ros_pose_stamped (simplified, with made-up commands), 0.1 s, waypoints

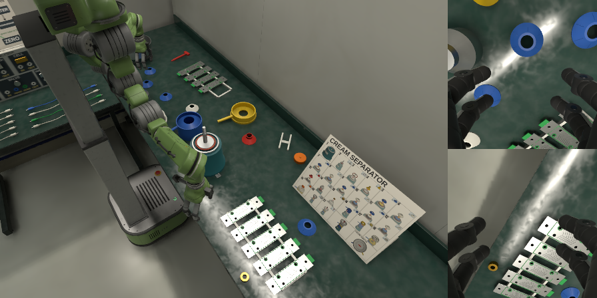R 97 -642 987, 0 0 -100, 86 51 0, 79, tips 19 -47 147, 18 48 147, -18 48 147, -18 -48 147. L 333 368 945, 0 -1 -100, 69 73 0, 77, tips 18 50 147, 18 -43 147, -18 -43 147, -18 43 147. Base. Camera -102 -1126 1919, 35 54 -77, 83 -56 -2
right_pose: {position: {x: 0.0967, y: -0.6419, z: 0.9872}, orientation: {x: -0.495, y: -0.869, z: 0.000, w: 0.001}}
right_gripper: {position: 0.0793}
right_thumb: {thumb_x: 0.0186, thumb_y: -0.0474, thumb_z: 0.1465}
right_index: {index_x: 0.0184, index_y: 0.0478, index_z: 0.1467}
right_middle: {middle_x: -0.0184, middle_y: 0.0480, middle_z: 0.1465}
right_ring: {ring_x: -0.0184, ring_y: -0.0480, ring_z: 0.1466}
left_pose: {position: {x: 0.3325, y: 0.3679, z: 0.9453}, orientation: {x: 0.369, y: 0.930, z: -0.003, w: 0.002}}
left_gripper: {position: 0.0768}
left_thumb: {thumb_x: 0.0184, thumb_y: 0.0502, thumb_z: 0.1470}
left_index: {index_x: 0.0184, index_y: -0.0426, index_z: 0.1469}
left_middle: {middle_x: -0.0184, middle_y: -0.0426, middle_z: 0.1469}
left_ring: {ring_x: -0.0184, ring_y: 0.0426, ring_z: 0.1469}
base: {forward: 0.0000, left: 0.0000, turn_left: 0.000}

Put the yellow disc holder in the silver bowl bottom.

right_pose: {position: {x: 0.0954, y: -0.6414, z: 0.9868}, orientation: {x: -0.495, y: -0.869, z: 0.000, w: 0.001}}
right_gripper: {position: 0.0794}
right_thumb: {thumb_x: 0.0186, thumb_y: -0.0472, thumb_z: 0.1465}
right_index: {index_x: 0.0184, index_y: 0.0477, index_z: 0.1468}
right_middle: {middle_x: -0.0184, middle_y: 0.0486, middle_z: 0.1464}
right_ring: {ring_x: -0.0184, ring_y: -0.0477, ring_z: 0.1466}
left_pose: {position: {x: 0.2717, y: 0.3853, z: 0.9153}, orientation: {x: 0.267, y: 0.964, z: 0.000, w: 0.001}}
left_gripper: {position: 0.0532}
left_thumb: {thumb_x: 0.0184, thumb_y: 0.0350, thumb_z: 0.1470}
left_index: {index_x: 0.0184, index_y: -0.0327, index_z: 0.1469}
left_middle: {middle_x: -0.0184, middle_y: -0.0327, middle_z: 0.1469}
left_ring: {ring_x: -0.0184, ring_y: 0.0327, ring_z: 0.1469}
base: {forward: -0.0003, left: 0.0007, turn_left: 0.000}
